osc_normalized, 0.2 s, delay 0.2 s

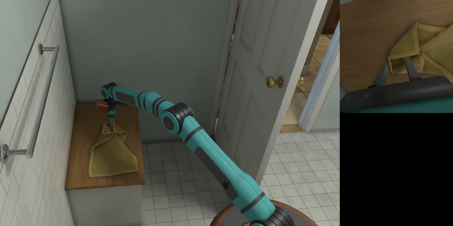R 698 -888 491, 2 -1 -100, -4 100 -1, 46. Camera 625 625 1784, -14 -76 -63, -99 14 5

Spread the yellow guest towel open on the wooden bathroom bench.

[-0.075, 0.099, 0.031, 0.005, 0.007, 0.050, 0.17]
